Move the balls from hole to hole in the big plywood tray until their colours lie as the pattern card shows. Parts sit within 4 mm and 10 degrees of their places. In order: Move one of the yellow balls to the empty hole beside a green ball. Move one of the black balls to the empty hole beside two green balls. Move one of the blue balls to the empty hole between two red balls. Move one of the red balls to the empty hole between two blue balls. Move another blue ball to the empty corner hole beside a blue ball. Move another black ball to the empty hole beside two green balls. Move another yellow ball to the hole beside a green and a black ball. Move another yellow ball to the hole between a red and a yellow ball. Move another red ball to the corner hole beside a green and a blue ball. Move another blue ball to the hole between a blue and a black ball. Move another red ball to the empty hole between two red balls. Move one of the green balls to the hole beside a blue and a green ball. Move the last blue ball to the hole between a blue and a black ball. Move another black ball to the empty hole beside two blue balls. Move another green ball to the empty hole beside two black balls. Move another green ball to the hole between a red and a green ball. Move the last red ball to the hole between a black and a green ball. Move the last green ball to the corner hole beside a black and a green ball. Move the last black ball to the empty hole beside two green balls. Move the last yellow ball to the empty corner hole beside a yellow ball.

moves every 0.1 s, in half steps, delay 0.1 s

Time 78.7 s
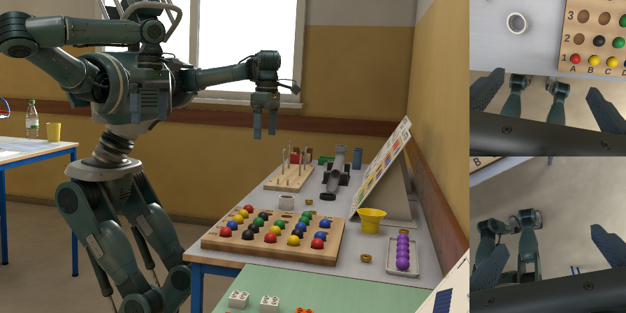C510 R448536571499600498462498408110e377489540 L527550619498600498463497407110e520502697

hold
B501499499
B502496498
B504491496
B506486494
B509482493
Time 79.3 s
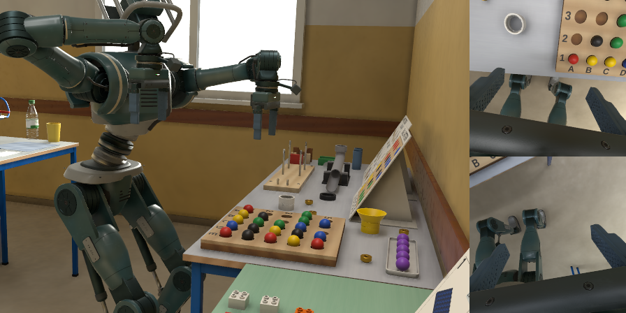C510 R447535569499600498461498408110e377489538 L527550617498600498463497407110e520502694

B511478491
B512475489
B513472487
B515469487
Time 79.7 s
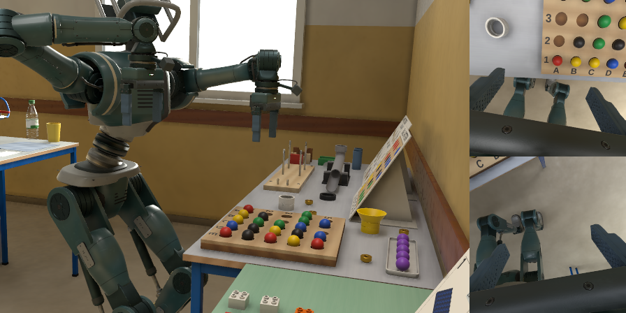C510 R445535557499600498459498409110e373489529 L526550603498600498460497408110e521502681

B516466486
B517464485
B517464484
B518463483
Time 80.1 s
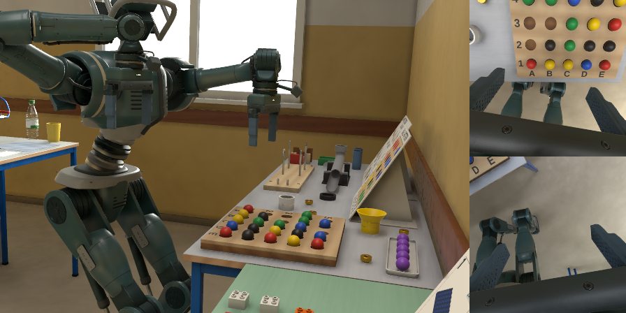C510 R440536540499600498455498411110e368489515 L523550582498600498456497410110e522502660

B518462483
B518462484
B518463484
B517464485
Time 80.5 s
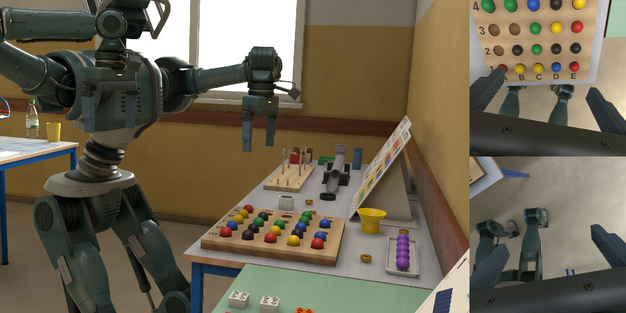C510 R434536520499600499450498413110e361489499 L519550558498600498452497412110e522502636

B515467486
B515469487
B514472487
B512475489
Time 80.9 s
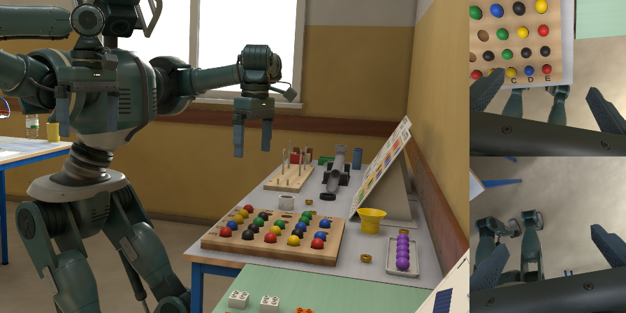C510 R428535503499600499447498416110e354489485 L515550537498600498448497415110e521502615

B510478491
B508483493
B506487494
B504491496
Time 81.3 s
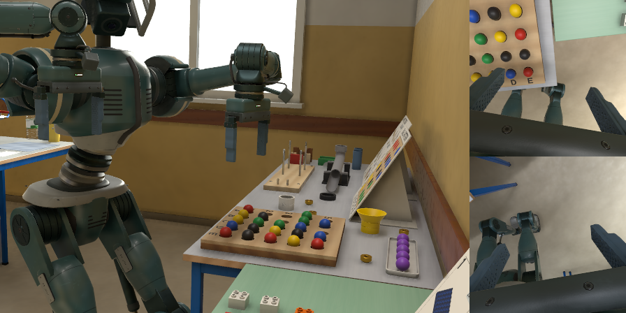C510 R423536492499600499444498417110e348489476 L511550523498600498446498416110e519502601

hold
hold
hold
hold
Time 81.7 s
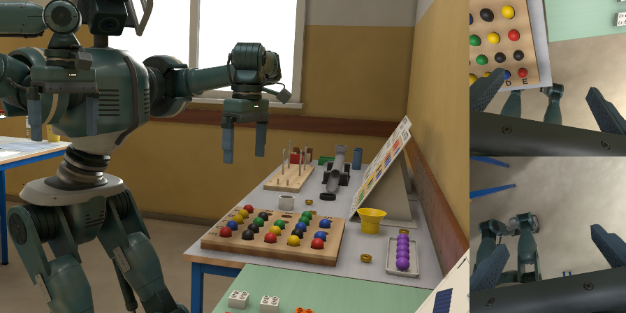C510 R422536489499600499444498418110e347489474 L510550520498600498445498416110e519502598

hold
E503500
E520497
E550491
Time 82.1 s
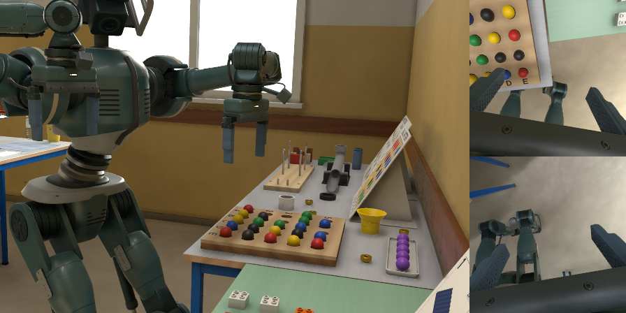C510 R422536489499600499444498418110e347489474 L510550520498600498445497416110e519502598

E584486
E611481
E625479
E622479
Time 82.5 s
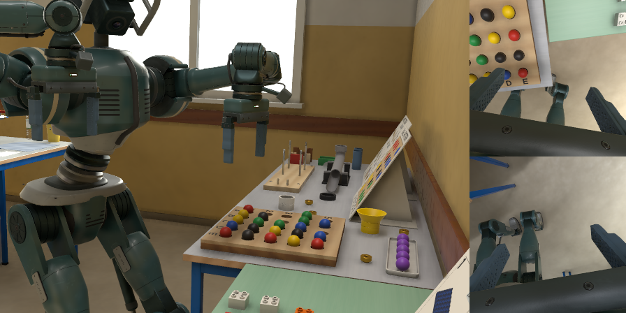C510 R422536489499600499444498418110e347489474 L510550520498600498445497416110e519502598

E603483
E570488
hold
hold
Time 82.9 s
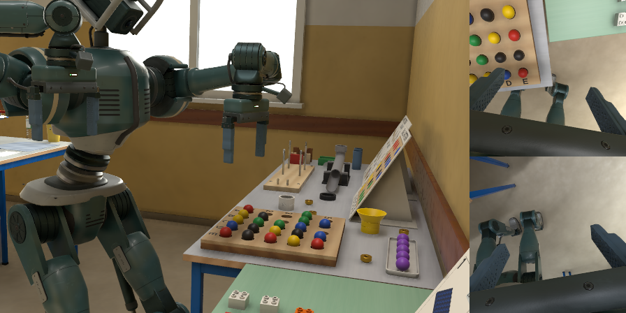C510 R422536489499600499444498418110e347489474 L510550520498600498445497416110e519502598

hold
hold
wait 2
L502502501500500500460
L509508504500498500460
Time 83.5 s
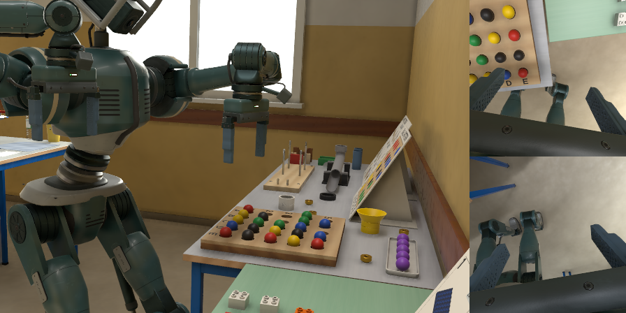C510 R422536489499600499444498418110e347489474 L510550520498600498445497416110e519502598

L521516510500494500460
L537532516500488500460
L552548521500484500460
L564560526500480500461
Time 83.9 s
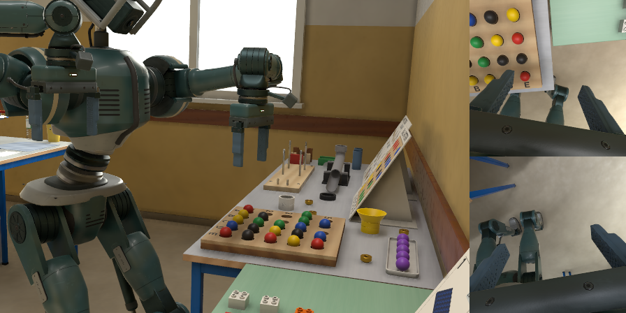C510 R422536489499600499444498418110e347489474 L515554523498600498449497414082e520504600

L571566531500478500500
L573574532500478500500
L571578531500478500500
L562586527500480500500
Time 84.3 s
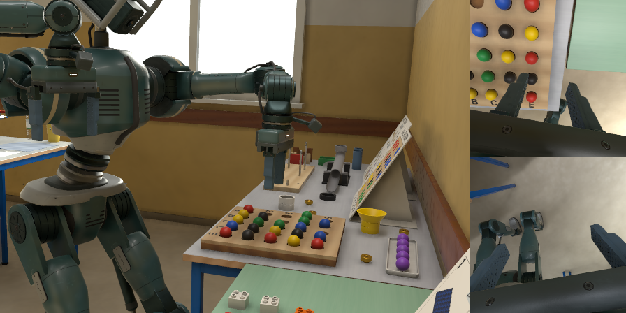C510 R422535489499600499444498418110e347489474 L530568529498600498463497407047e524511607

L548586522500484498500
L532578515500488498500
L521566510500492500500
L509544504
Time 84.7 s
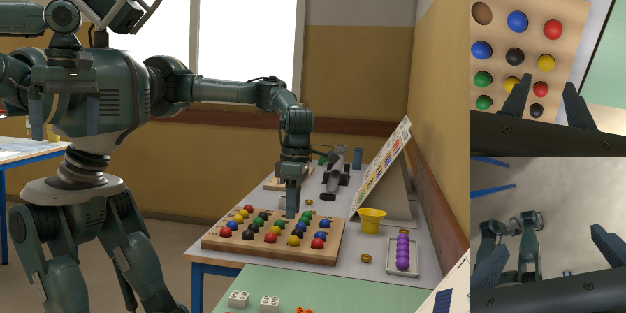C510 R422536489499600499444498418110e347489474 L541587535498600498475498403043e525521610

L502530500
L500514498
L500504500
hold
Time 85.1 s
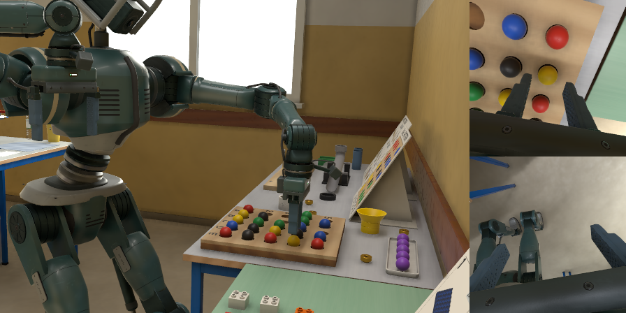C510 R422536489499600499444498418110e347489474 L543594535498600498477498403043e525524610

hold
L498524499
L498546499
L498542500
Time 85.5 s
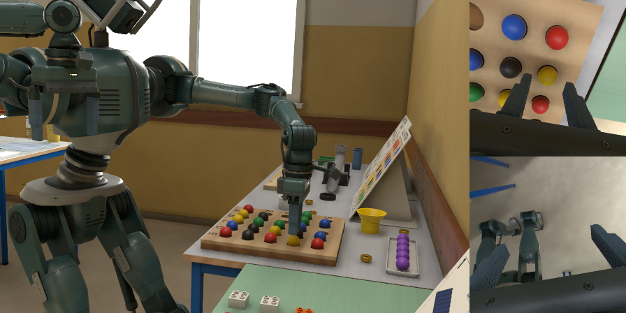C510 R422535489499600499444498418110e347489474 L543596535498600498477497403043e524525609

L500522500500500500460
L500508500500500500460
L500500500500500498462
hold
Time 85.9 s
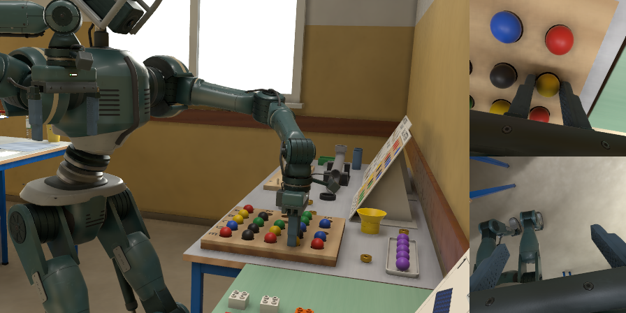C510 R422536489499600499444498418110e347489474 L542602535498600498477498403030e524528609

hold
hold
L500484500
L501466506
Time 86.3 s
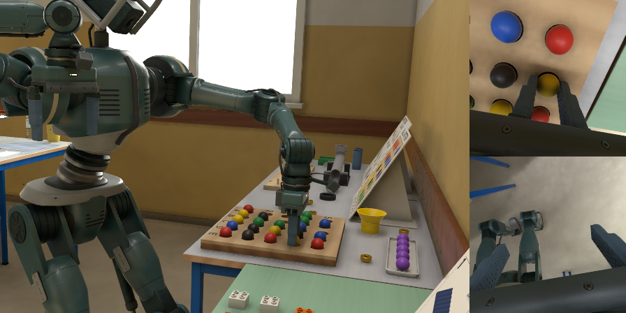C510 R422536489499600499444498418110e347489474 L542602535499600498477498403028e524528609

L501452533
L501450566
L502466590e515472591
L504486604e508482599
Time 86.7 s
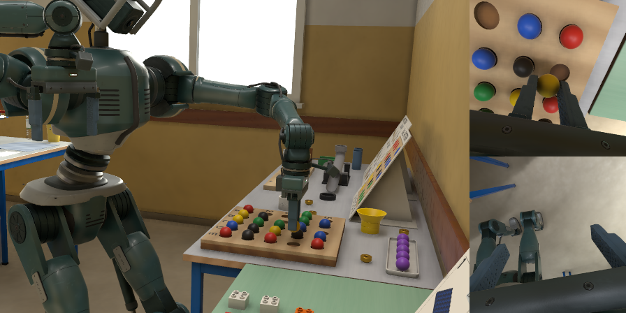C510 R422536489499600499444498418110e347489474 L543592543500600498477498403027e526523617

L504496608e500488607
L505498610e493494602
L503500610e485492604
L501504609500500502500
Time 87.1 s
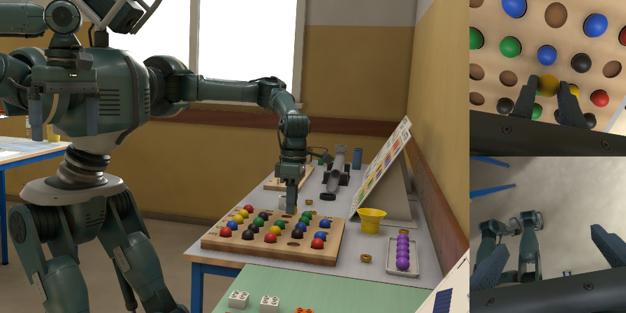C510 R422536489499600499444498417110e347489474 L544590565499600497477497403027e527520640

L499512601
L500520590
L501536567
L501546541
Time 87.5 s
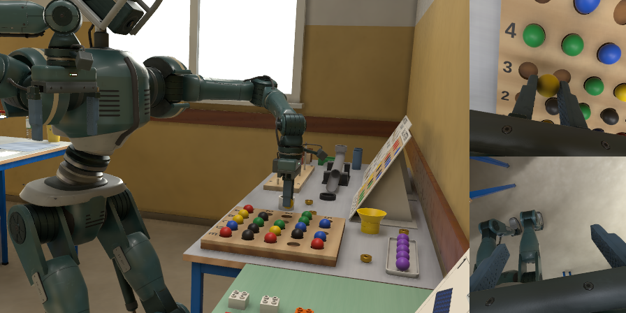C510 R422535489499600499444498418110e347489474 L544593588499600497477497403027e521520661

L500542518
L501526506
L500512500
hold
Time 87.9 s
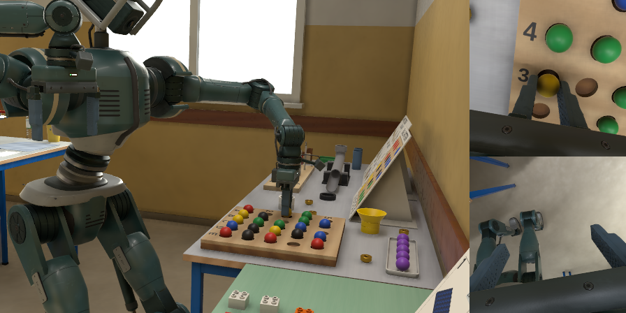C510 R422536489499600499444498418110e347489474 L544601593498600498477497403027e519522664

hold
L500500500
L500500500500500500515
L500500500500500500511
hold
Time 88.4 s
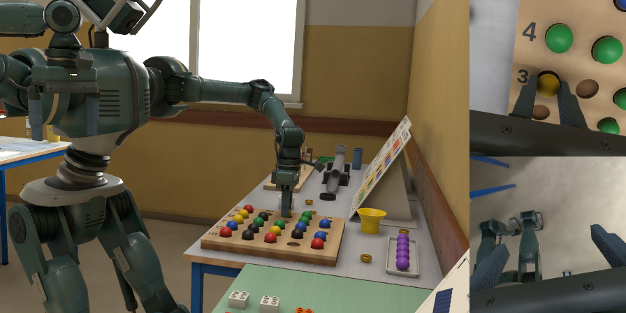C510 R422536489499600499444498417110e347489474 L544601593499600498477497403028e519522664

hold
hold
hold
L500484500500500500505
L493466496
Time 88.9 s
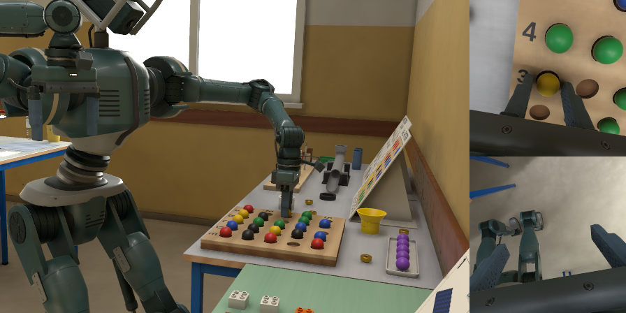C510 R422536489499600499444498418110e347489474 L544601593499600498477497403039e519522664

L469458481
L443460466
L434478462
L439496465e513496468
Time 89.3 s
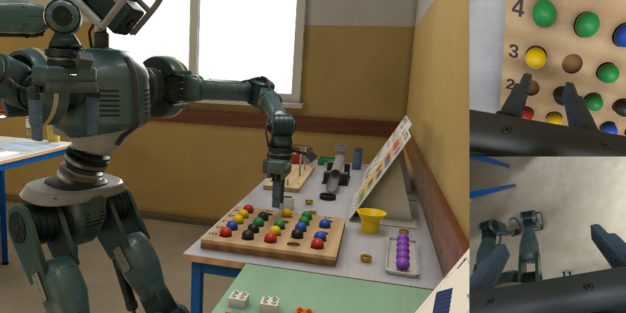C510 R422536489499600499444498418110e347489474 L535593588499600497477497403043e520521663

L455508475
L474512485
L488510494
hold
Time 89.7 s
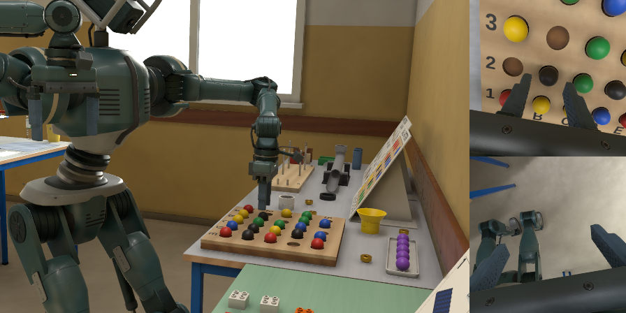C510 R422536489499600499444498417110e347489474 L527594584499600498477497403043e522520658

L500502500
hold
hold
hold
L500522500
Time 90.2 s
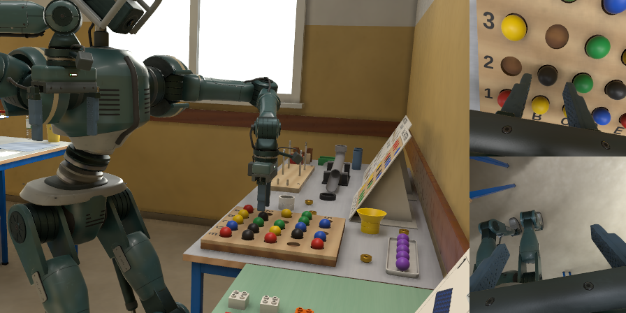C510 R422536489499600499444498417110e347489474 L527595583499600498477497403043e522521658

L502542500
L500538500
L500520500500500500460
L500506498500500500460
